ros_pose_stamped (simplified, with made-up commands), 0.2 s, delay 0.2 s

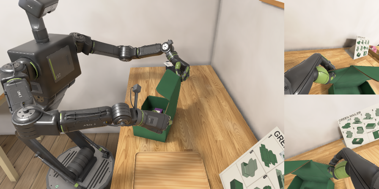R 674 -114 1001, 6 81 -58, 99 -13 -7, 0, tips 14 40 124, 19 51 124, 7 52 125, -10 40 61, -20 39 54. L 677 235 1000, 5 -81 -58, -99 -12 7, 0, tips 15 -40 124, 24 -51 126, 4 -53 125, -10 -40 60, -21 -40 55. Base. Camera 827 -749 1543, -30 78 -55, 94 34 -5
right_pose: {position: {x: 0.6741, y: -0.1135, z: 1.0009}, orientation: {x: -0.678, y: -0.574, z: -0.323, w: 0.326}}
right_gripper: {position: 0.0000}
right_thumb: {thumb_x: 0.0145, thumb_y: 0.0396, thumb_z: 0.1238}
right_index: {index_x: 0.0185, index_y: 0.0512, index_z: 0.1243}
right_middle: {middle_x: 0.0070, middle_y: 0.0521, middle_z: 0.1254}
right_ring: {ring_x: -0.0098, ring_y: 0.0398, ring_z: 0.0607}
right_little: {little_x: -0.0203, little_y: 0.0390, little_z: 0.0545}
left_pose: {position: {x: 0.6768, y: 0.2348, z: 1.0002}, orientation: {x: 0.675, y: -0.578, z: 0.320, w: 0.328}}
left_gripper: {position: 0.0000}
left_thumb: {thumb_x: 0.0146, thumb_y: -0.0400, thumb_z: 0.1241}
left_index: {index_x: 0.0236, index_y: -0.0508, index_z: 0.1256}
left_middle: {middle_x: 0.0041, middle_y: -0.0529, middle_z: 0.1247}
left_ring: {ring_x: -0.0097, ring_y: -0.0402, ring_z: 0.0605}
left_little: {little_x: -0.0213, little_y: -0.0396, little_z: 0.0550}
base: {forward: 0.0000, left: 0.0000, turn_left: 0.000}

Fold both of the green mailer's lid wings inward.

right_pose: {position: {x: 0.6703, y: -0.1144, z: 1.0008}, orientation: {x: -0.728, y: -0.515, z: -0.346, w: 0.293}}
right_thumb: {thumb_x: 0.0190, thumb_y: 0.0707, thumb_z: 0.1077}
right_index: {index_x: 0.0195, index_y: 0.0372, index_z: 0.1179}
right_middle: {middle_x: 0.0046, middle_y: 0.0352, middle_z: 0.1157}
right_ring: {ring_x: -0.0098, ring_y: 0.0408, ring_z: 0.0577}
right_little: {little_x: -0.0203, little_y: 0.0390, little_z: 0.0525}
left_pose: {position: {x: 0.6727, y: 0.2358, z: 0.9999}, orientation: {x: 0.725, y: -0.520, z: 0.344, w: 0.293}}
left_thumb: {thumb_x: 0.0201, thumb_y: -0.0733, thumb_z: 0.1066}
left_index: {index_x: 0.0185, index_y: -0.0327, index_z: 0.1169}
left_middle: {middle_x: 0.0052, middle_y: -0.0377, middle_z: 0.1160}
left_ring: {ring_x: -0.0097, ring_y: -0.0412, ring_z: 0.0565}
left_little: {little_x: -0.0212, little_y: -0.0408, little_z: 0.0524}
base: {forward: 0.0001, left: 0.0000, turn_left: 0.000}
